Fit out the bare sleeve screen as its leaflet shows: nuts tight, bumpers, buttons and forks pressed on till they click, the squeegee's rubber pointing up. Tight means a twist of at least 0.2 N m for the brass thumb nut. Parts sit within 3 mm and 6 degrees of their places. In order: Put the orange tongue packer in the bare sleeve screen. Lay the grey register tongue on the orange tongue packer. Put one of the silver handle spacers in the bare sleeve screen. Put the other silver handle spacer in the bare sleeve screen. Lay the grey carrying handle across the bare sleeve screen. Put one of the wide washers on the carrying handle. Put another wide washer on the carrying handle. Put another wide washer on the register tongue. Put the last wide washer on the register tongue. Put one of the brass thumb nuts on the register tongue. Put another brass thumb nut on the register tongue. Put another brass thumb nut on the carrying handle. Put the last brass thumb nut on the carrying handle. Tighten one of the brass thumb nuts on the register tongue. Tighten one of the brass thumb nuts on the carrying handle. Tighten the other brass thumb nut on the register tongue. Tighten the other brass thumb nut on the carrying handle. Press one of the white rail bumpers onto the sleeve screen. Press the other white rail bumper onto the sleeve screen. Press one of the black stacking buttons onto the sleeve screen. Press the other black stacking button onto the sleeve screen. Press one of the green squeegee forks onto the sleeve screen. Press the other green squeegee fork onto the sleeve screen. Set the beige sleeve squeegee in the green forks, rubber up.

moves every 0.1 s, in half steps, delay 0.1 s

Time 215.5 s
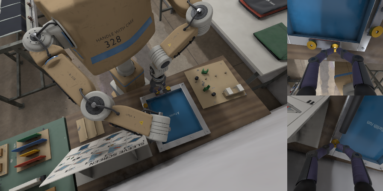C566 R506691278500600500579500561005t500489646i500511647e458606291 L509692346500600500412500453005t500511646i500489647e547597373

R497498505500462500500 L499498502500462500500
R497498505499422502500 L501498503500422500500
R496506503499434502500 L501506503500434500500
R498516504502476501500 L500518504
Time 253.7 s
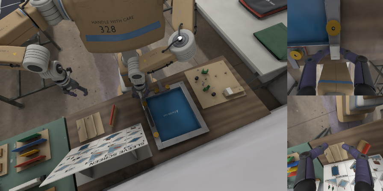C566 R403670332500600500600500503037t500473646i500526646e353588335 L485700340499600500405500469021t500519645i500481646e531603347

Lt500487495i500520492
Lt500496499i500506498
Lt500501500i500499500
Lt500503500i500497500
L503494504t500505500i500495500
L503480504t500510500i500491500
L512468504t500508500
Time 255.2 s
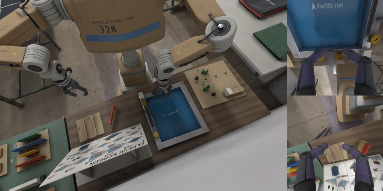C566 R403670332500600500600500503037t500473646i500526646e353588335 L518691341499600500405499469042t500529646i500471646e561596350

L606496504
L608496504
L606496504
L608498504500502500500
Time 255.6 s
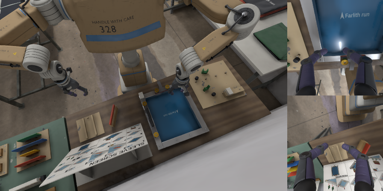C566 R403670332500600500600500503037t500473646i500526646e353589335 L541691341499600500405499469042t500529646i500471646e580593360

L605498505
L605496505
L608496504
L606496504
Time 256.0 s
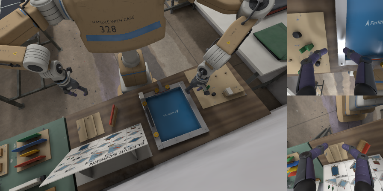C566 R403670332500600500600500503037t500473646i500526646e353589335 L567691342499600500405499470042t500529646i500471646e596591377

L605496505
L605496505499502497500
L606496504
L606496504
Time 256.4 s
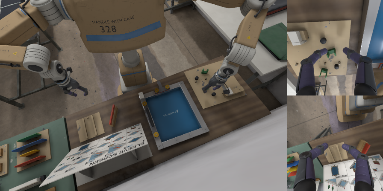C566 R403670332500600500600500503037t500473646i500526646e353589335 L591690342499600500404499471042t500529646i500471646e601590387

L605498503
L597498503
L583500505
L563504504
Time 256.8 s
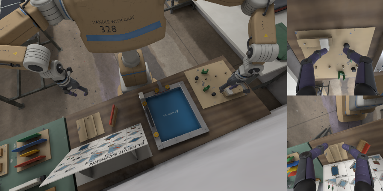C566 R403670332500600500600500503037t500473646i500526646e353589335 L610691343499600500404499471042t500529646i500471646e602591388

L535508502
L512510502
L502506501
hold
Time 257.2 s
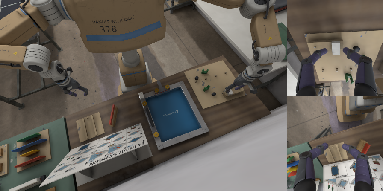C566 R403670332500600500600500503037t500473646i500526646e353589335 L618693343500600500404500471042t500529646i500471646e601593386

hold
hold
L496504503t500496500i500504500
L495518502
L496524500i500504500
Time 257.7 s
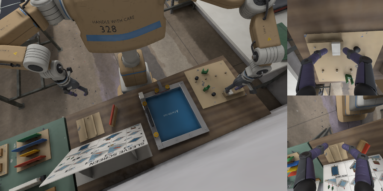C566 R403670332500600500600500503037t500473646i500526646e353589335 L617695343500600500404500471037t500527646i500473646e601594386

L496518500t500496500i500504500
L496510503t500496500i500504500
Li500504500
Lt500496500i500504500
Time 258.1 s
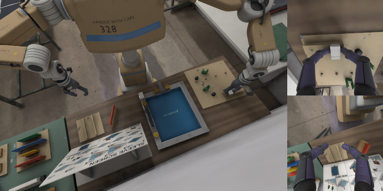C566 R403670332500600500600500503037t500473646i500526646e353589335 L617699343500600500404500471028t500522645i500478646e600596385

Lt500496500i500504500
Li500504500
Lt500501500i500501500
Lt500493497i500511496
Lt500486494i500522491
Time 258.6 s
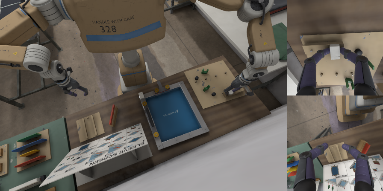C566 R403670332500600500600500503037t500473646i500526646e353589335 L617699343500600500404500471024t500521646i500480647e600596385

L499494502t500481492i500527487
L499490502i500526488
L497484501i500526488
L496480503
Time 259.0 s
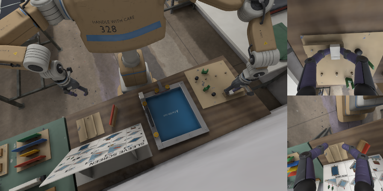C566 R403670332500600500600500503037t500473646i500526646e353589335 L617698343500600500404500471020t500519645i500482645e600595385

L497470501
L496462503
L480458508
L456460515502498501500
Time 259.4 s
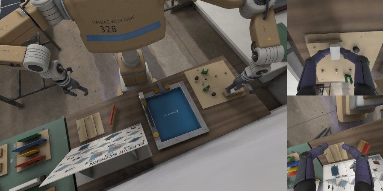C566 R403670332500600500600500503037t500473646i500526646e353589335 L617692342500600499404500471020t500519645i500482645e601593387

L430468522
L407480528
L395488533
L390494533500498500500
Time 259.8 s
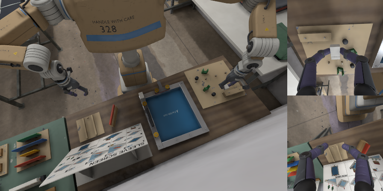C566 R403670332500600500600500503037t500473646i500526646e353589335 L600686347500600500404500470020t500519645i500482645e605589394

L389498532
L391498531501498503500
L391498531
L391498531
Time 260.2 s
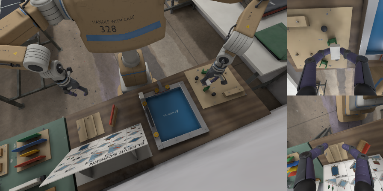C566 R403670332500600500600500503037t500473646i500526646e353589335 L580686353501600499405501469020t500519645i500482645e604590393

L393504532502498501500
L398510531
L416520526
L442534520
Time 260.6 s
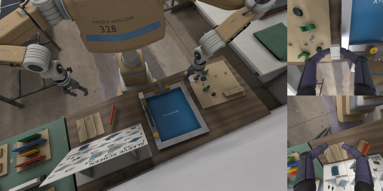C566 R403670332500600500600500503037t500473646i500526646e353589335 L557687359501600500405501468020t500519645i500482645e598593381

L469536511
L488532505
L499520502499500502500
hold
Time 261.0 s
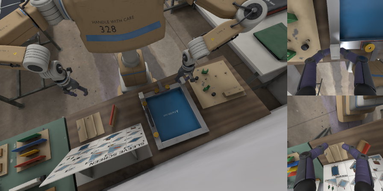C566 R403670332500600500600500503037t500473646i500526646e353589335 L549696362500600500405501468020t500519645i500482645e593600374

L501498503
L501498503
hold
hold
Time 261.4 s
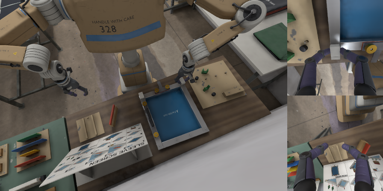C566 R403670332500600500600500503037t500473646i500526646e353589335 L549696362500600500405500468020t500519645i500482645e593600375

hold
L499498502
L499502502
L499506502500502500500
L499508502
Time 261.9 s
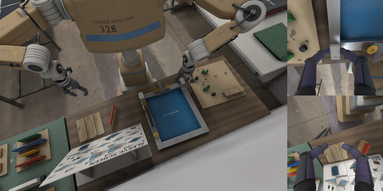C566 R403670332500600500600500503037t500473646i500526646e353589335 L549697362500600500405500468020t500519645i500482645e593600375

L499508502
L499508502
L501510503
L501510503
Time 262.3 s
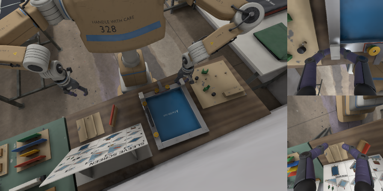C566 R403670332500600500600500503037t500473646i500526646e353589335 L549700362500600500405500469020t500519645i500482645e593602375

L499508502
L501508503
hold
hold
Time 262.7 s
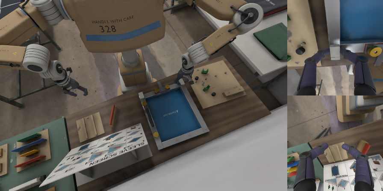C566 R403670332500600500600500503037t500473646i500526646e353589335 L549700362500600500405500469020t500518644i500482645e593603375

L502502501
L501498503
L501496503
L501494503
hold
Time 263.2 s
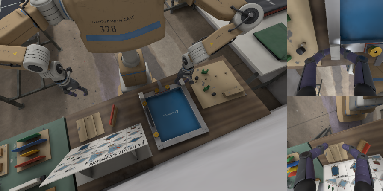C566 R403670332500600500600500503037t500473646i500526646e353589335 L549700362500600500405500469020t500519645i500482645e593602375

hold
Lt500486495i500520492
Lt500495499i500507498
L499496502t500501500i500499500
Lt500503500i500497500
L499494502t500505500i500495500
L499484502t500507500i500493500
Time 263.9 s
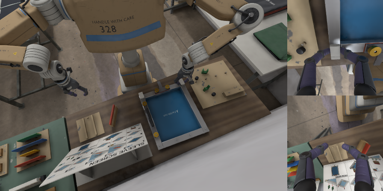C566 R403670332500600500600500503037t500473646i500526646e353589335 L549700362500600500405500469025t500521645i500480646e593602375

L501474503t500505500
L501462503
L499456502
L499466502
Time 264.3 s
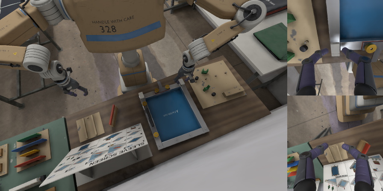C566 R403670332500600500600500503037t500473646i500526646e353589335 L549693362500600500405500469037t500527645i500473646e594598375

L499478502
Lt500501501
hold
L501498503
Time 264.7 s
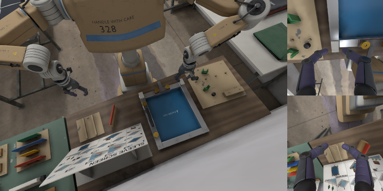C566 R403670332500600500600500503037t500473646i500526646e353589335 L549690362500600500405500469038t500528646i500473646e594596375

hold
B500499499
B505493494
B514482485
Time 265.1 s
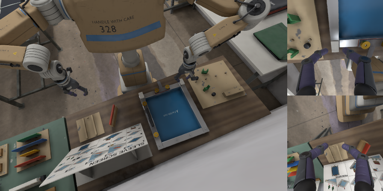C566 R402670332500600499600500502037t500473646i500526646e351589335 L548690361500600500405500470039t500528646i500473646e593596373

B522469476
B527461469
B529458467
B529459468
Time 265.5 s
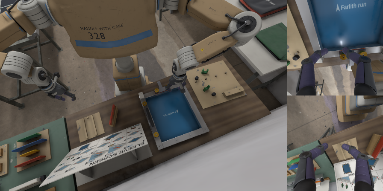C566 R380671323500600500600500494037t500473646i500526646e331589332 L529689339500600500402500478039t500528646i500473646e575596348

B525465472
B517475480
B508488490
hold
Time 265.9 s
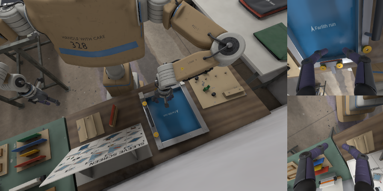C566 R366671319501600500599499488037t500473646i500526646e318588330 L514689327500600500401500484039t500528646i500473646e563596333

hold
hold
hold
hold
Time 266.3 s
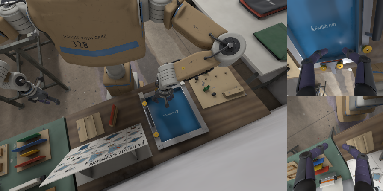C566 R367670320500600500599500488037t500473646i500526646e318588330 L516690327500600500401500484039t500528646i500473646e562596333

hold
hold
hold
hold
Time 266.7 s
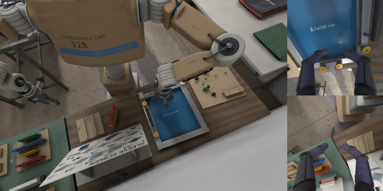C566 R367670320500600500599500488037t500473646i500526646e318589331 L515689327500600500401500484039t500528646i500473646e562596333

L513500514500490500500
L533502528500476500500
L559504547500452500500
L580506562500426500500
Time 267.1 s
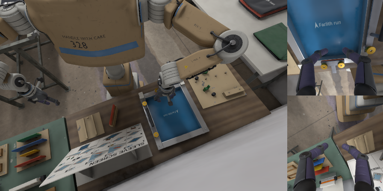C566 R366670320500600500599500488037t500473646i500526646e318589331 L522690332500600500406500465039t500528646i500473646e569597341

L583506566500412500500
L578506563500408500500
L575506559500404500500
L570506557501404498500
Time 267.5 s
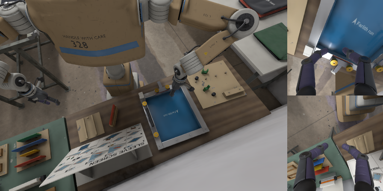C566 R367670320500600500599500488037t500473646i500526646e318589331 L540692345499600500450499413039t500528646i500473646e582596367

L570506557501402498500
L571504555500404500500
L572504558500406500500e496484611
L572506560501406498500
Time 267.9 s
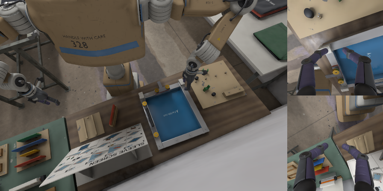C566 R367670320500600500599500488037t500473646i500526646e318588331 L556694358499600500520500402039t500528646i500473646e584592392

L574508561500412500500
L575508559500422500500
L563508548499442497500
L544510537499464497500e487498538
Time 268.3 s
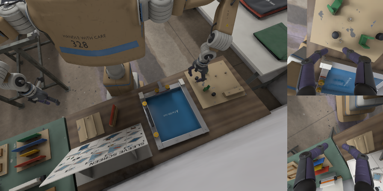C566 R367670320500600500599500488037t500473646i500526646e318588330 L571696369499600500570500429039t500528646i500473646e580589409

L526512523501480498500
L511510510
L503506504
L499500502498500499500
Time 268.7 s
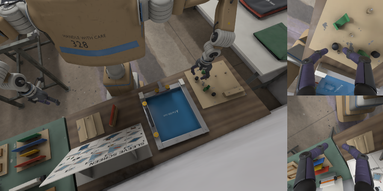C566 R367670320500600500599500488037t500473646i500526646e318588330 L575699372500600500577500436039t500528646i500473646e580590411

L496498503
hold
hold
hold
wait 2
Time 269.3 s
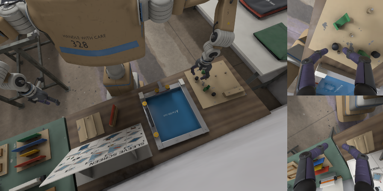C566 R367670320500600500599500488037t500473646i500526646e318588330 L575699372500600500577500436039t500528646i500473646e580590411

L497496501
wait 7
L496504503t500494500i500504501
L496518503
L499524502500500500500t500494500
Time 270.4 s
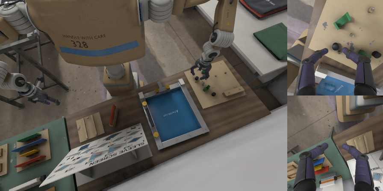C566 R367670320500600500599500488037t500473646i500526646e318588330 L574701372500600500577500436032t500524646i500475647e580590409

L499520502t500494500i500505500
L499510502t500494500i500506500
Lt500494500i500506500
L499498502t500494500i500506500
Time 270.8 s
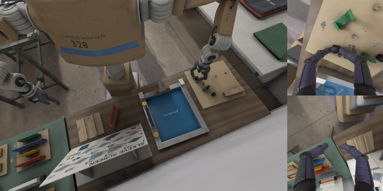C566 R367670320500600500599500488037t500473646i500526646e318588330 L574704372500600500577500436020t500517646i500481647e581591407

Lt500499499i500502499
Lt500494498i500509497
Lt500490495i500516493
L499488502t500486494i500521491
